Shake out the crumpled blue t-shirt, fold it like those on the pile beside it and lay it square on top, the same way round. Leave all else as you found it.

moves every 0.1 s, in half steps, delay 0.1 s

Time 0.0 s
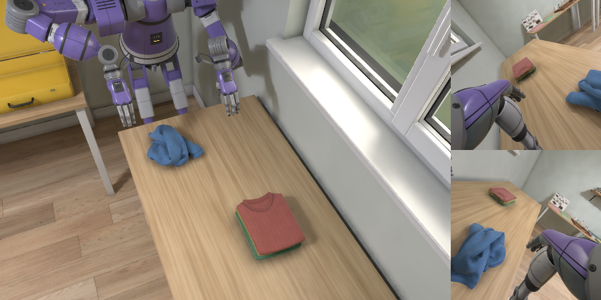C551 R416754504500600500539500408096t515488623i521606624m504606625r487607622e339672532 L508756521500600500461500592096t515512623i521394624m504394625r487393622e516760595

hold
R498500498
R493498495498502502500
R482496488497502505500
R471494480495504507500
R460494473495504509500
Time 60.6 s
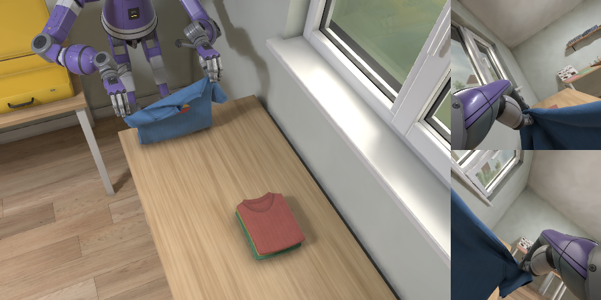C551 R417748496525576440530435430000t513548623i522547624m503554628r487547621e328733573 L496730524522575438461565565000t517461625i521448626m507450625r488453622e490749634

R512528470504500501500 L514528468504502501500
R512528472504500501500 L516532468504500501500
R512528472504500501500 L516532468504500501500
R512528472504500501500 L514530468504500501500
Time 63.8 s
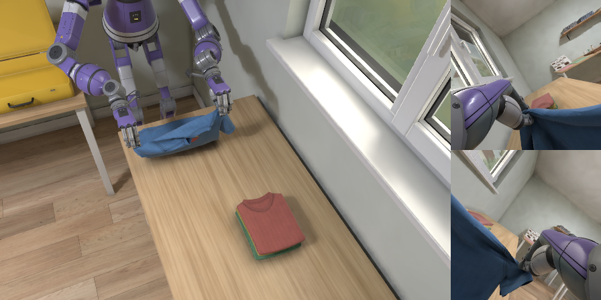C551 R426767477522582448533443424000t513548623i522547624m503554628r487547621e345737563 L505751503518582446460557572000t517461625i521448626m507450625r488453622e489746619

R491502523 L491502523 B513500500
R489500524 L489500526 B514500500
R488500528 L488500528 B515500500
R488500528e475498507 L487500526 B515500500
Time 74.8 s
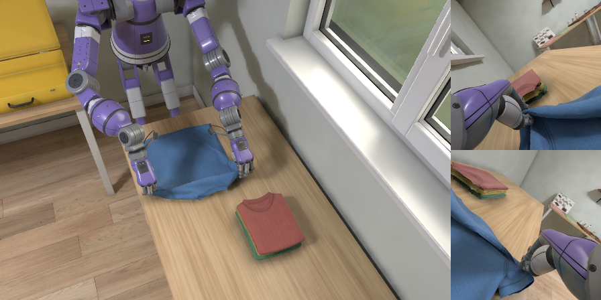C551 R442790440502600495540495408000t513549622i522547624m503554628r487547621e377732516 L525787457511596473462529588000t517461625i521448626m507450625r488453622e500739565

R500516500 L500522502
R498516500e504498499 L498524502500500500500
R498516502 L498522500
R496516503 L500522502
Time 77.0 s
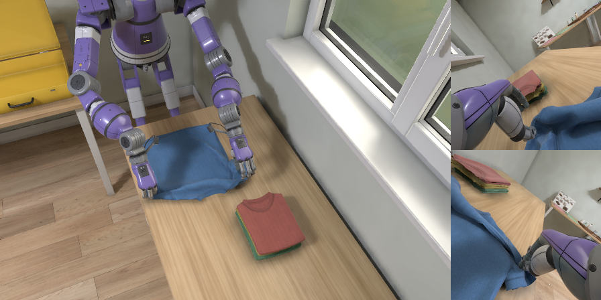C551 R441797442502600495540494408000t513549622i522547624m503554628r487547621e377735517 L524783458510596476461527588041t515481624i521425625m504426625r487425621e502738566

L479466495509500505500
L475464491509500505500
L472468490511500505500
L470468488510500503500
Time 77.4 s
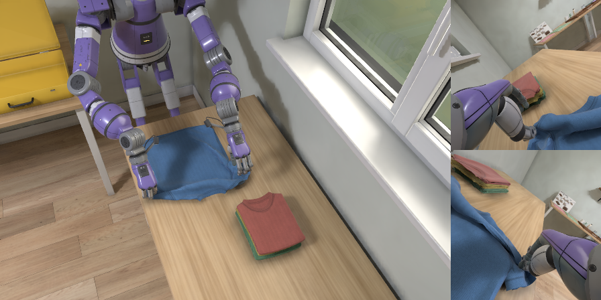C551 R441797442502600495540494408000t513549622i522547624m503554628r487547621e377735517 L519776457507598483460519590040t515481624i521425625m504426625r487425621e501734562

L464470489510500503500
L464472489509500505500
L477482491
hold
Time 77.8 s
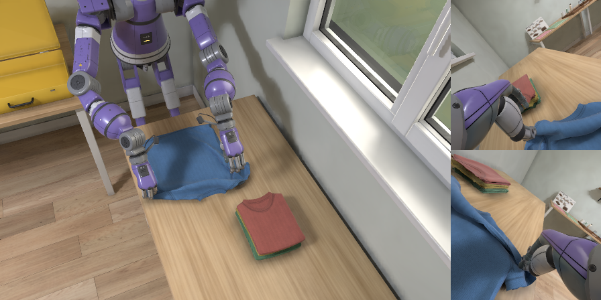C551 R441797442502600495540494408000t513549622i522547624m503554628r487547621e377735517 L512769455504599490460511591040t515481624i521425625m504426625r487425621e496728557

hold
hold
R500498500t507530482i497482490 L499500504502504500500
Rt505517490i498492495m502492494r500506501 L499500508504506499500
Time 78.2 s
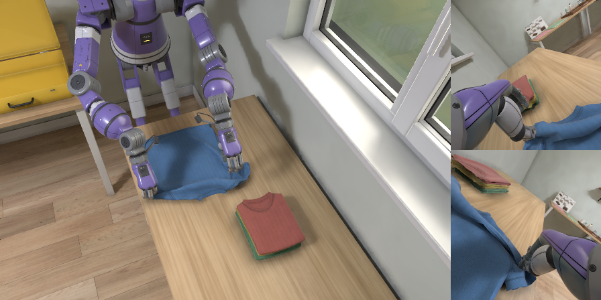C551 R441797442502600495540494408000t513549622i522547624m503554628r487547621e377735517 L511768455504599490460510591040t515481624i521425625m504426625r487425621e496727556

R500496498t503491500i500510501m501508498r500514501 L499502510504506501500
R500492500t503477502i501520501m501515498r499522501 L499502508502506502500
R500480502t503469503i501523501m501518498r500521500 L499500508502506502500
R502470502t502475502i500520500m500514499r501513499 L499500508502506502500
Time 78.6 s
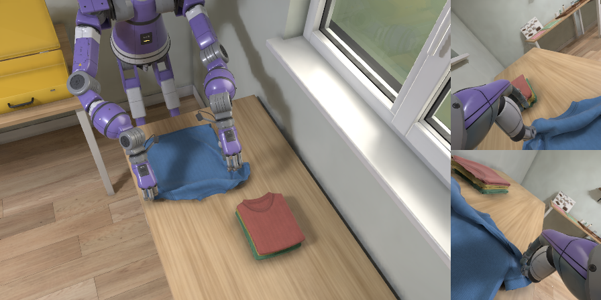C551 R441795442502600495540495408012t515536623i522560625m504565626r486565622e377734517 L511769457503600493465508593040t515481624i521425625m504426625r487425621e497728558

R505460503t500489501i499510500m500507500r501506499 L499502510502504502500
R507456505t500497500i499503500m500501500 L499502508502504500500
R509458505502496502500 L499500508504506499500
R515460506502492502500 L499502508504506501500
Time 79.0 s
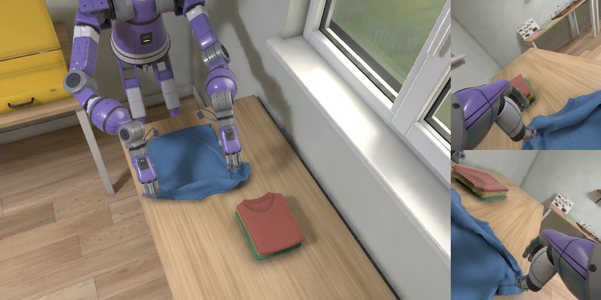C551 R442787442502600495540495408041t515519624i521575625m504575625r487574621e375732516 L511769459502600494468506595040t515481624i521425625m504426625r487425621e499729559

R521464507502490502500 L499502508502506502500
R523468507502488502500 L499502510502506502500
R529466508502488502500 L501500510502506502500
R534468512504490501500 L499500508504506501500
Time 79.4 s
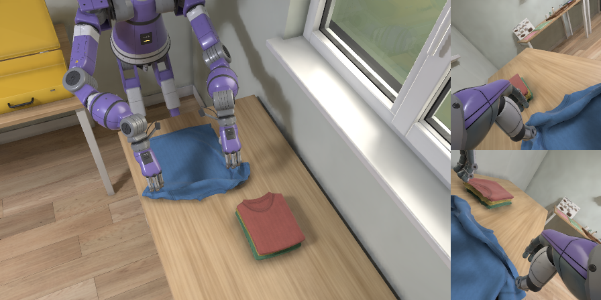C551 R447779444501600497547497412040t515519624i521574625m504574625r487574621e376729514 L510769461501600497473504596040t515481624i521425625m504426625r487425621e500730560

R540470513504490499500 L499502508504506501500
R542472512502490500500e527480492 L499502508502506502500
R546472512502490502500 L499502508502506500500
R546476514502490502500 L499500508502506500500
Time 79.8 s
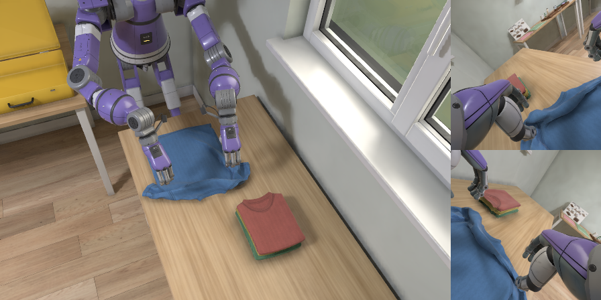C551 R456772447501600499554499416040t515519624i521574625m504574625r487574621e381725513 L510769463500600499477501597040t515481624i521425625m504426625r487425621e501731561

R532486510 L499502506
hold
hold
hold
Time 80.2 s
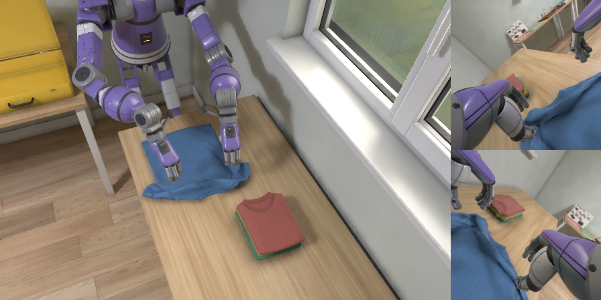C551 R461770448500600500557500418040t515519624i521574625m504574625r487574621e386723512 L510770464500600499479501598040t515481624i521425625m504426625r487425621e502731562

B501500500
B510500500
B525500500
B537500500
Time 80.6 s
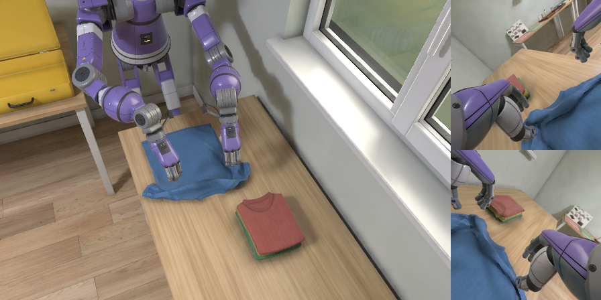C551 R462769447500600499557499418040t515519624i521574625m504574625r487574621e387723511 L511769462500600499479501598040t515481624i521425625m504426625r487425621e502731560

B540500500
B531500500
L497494505500500500500 B515500500
hold
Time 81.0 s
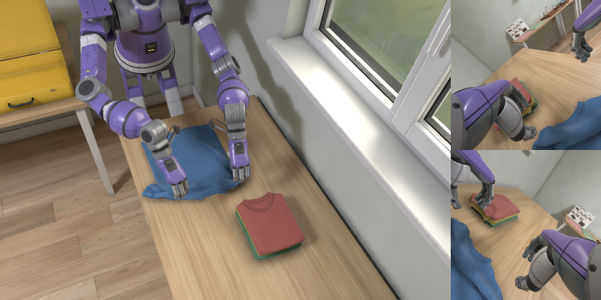C551 R468771431500600500557500418040t515519624i521574625m504574625r487574621e393723497 L517770446500600500479500598040t515481624i521425625m504426625r487425621e508731546

hold
L500498502
hold
hold
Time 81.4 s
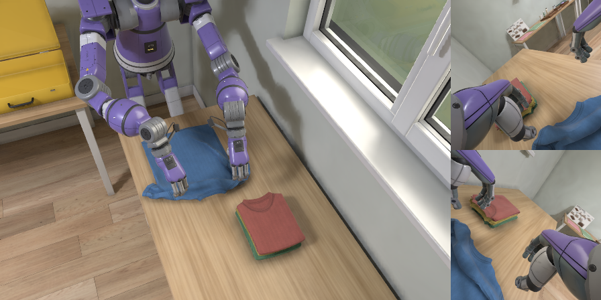C551 R468770432500600500557500418040t515519624i521574625m504574625r487574621e393723496 L517769448500600500479500598040t515481624i521425625m504426625r487425621e508731545

hold
hold
hold
hold
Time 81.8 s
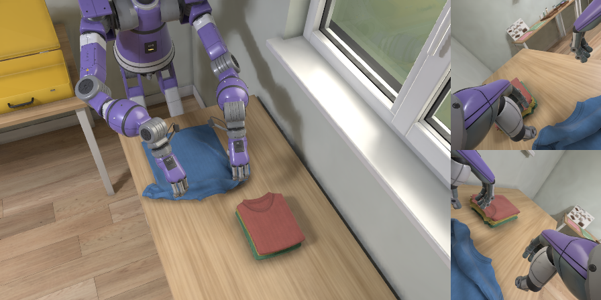C551 R468770432500600500557500418040t515519624i521574625m504574625r487574621e393723496 L517769448500600500479500598040t515481624i521425625m504426625r487425621e508731545

R500508500e502512502 L500508500
R500524502502500500500e507544505 L498524502502500500500e494530499
R498544502502500502500e509574507 L498544502e491556495
R498556502e509586507 L500554500e494568497
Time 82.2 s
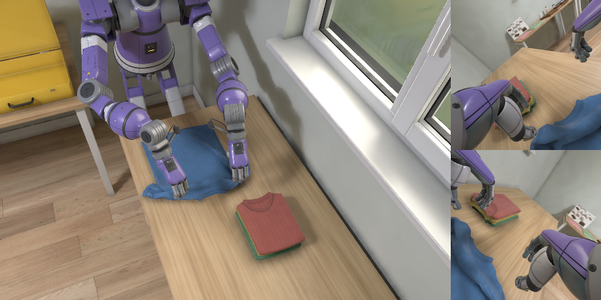C551 R468774432500600501557501418040t515519624i521574625m504574625r487574621e394727497 L517774448500600501479499598040t515481624i521425625m504426625r487425621e508733545

R502550500e511582509 L500548498e495564497
R500540498e509572505 L500540500e495558497
R500536500e509568505 L500536500e495556497
R502526498498500498500e511560505 L502526498498500500500e497550494
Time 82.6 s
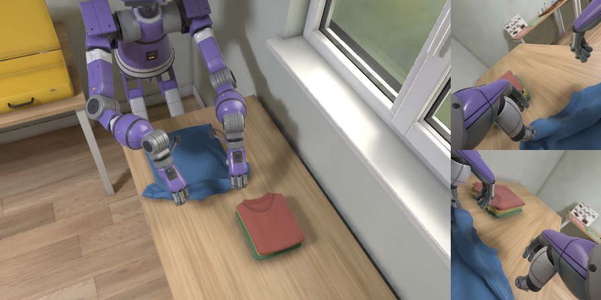C551 R467785432500600501557501418040t515519624i521574625m504574625r487574621e396745498 L517785448500600501479499598040t515481624i521425625m504426625r487425621e507748544

R502518498e511558505 L502518498e497546492
R500502498498500500500e511532505 L500500498e495524495
hold
hold
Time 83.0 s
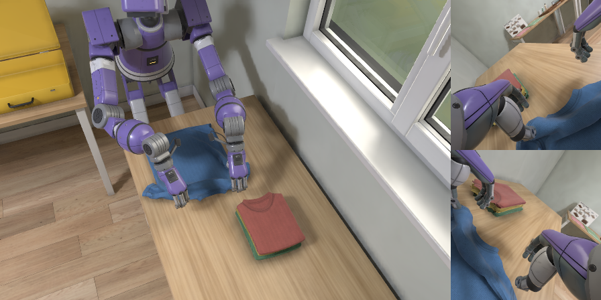C551 R468787432500600500557499418040t515519624i521574625m504574625r487574621e398756499 L517786447500600500479500598040t515481624i521425625m504426625r487425621e506757543

hold
hold
R515502506502498502500t500501500r500498500 L487504492502504500500t500498500i500503500m500502500r500502500
R528504512505496503500t500506500i500497500m500499500 L474506483504508499500t500495499i500502500m500501500
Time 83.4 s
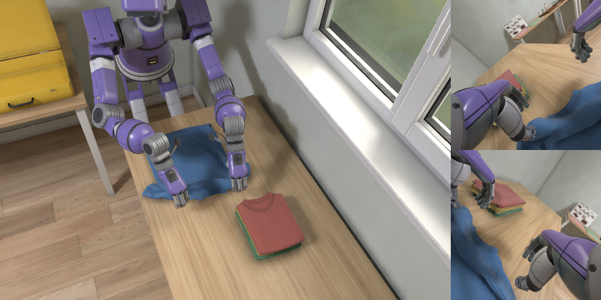C551 R468787432500600500557500418040t515519624i521574625m504574625r487574621e398756499 L516787447500600500479500598040t515481624i521425625m504426625r487425621e506756543

R530506514507494505500t500502500i500498500m500498500 L469506480504508499500t500498500i500501500m500501500
R524510513507496505500t500505500i500497500 L474510483504508501500t500496500i500502500m500501500
R519508509507496505500t500499500i501500500 L480510489504508501500t500490498i500505499m500503499
R515510506505496505500i500501500 L485512492504508501500t500499500i500501500m500500501
